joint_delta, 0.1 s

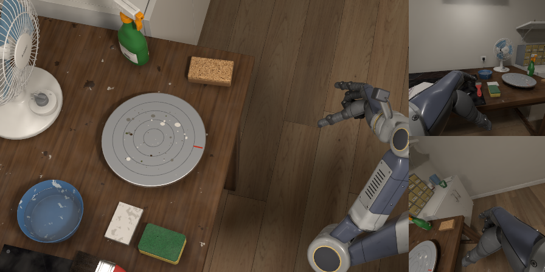R joints -12 54 51 138 -40 -103 41, 375 -434 205, 82 -4 -57, -18 -96 -19, 72, tips 15 -12 123, 16 105 124, 6 44 75, -10 40 66, -22 39 60. L joints -33 17 17 139 5 -83 32, 433 43 186, 42 -59 -69, -90 -16 -41, 96, tips 15 12 123, 21 -106 124, 4 -106 125, -13 -107 122, -28 -104 102. Torso joints 446. Camera 442 304 1471, 13 -43 -90, -97 -24 -3

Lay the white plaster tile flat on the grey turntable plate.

R483485502492513509503499t500500500i500500500m500500500r500500500l500500500 L500499500499501502500500
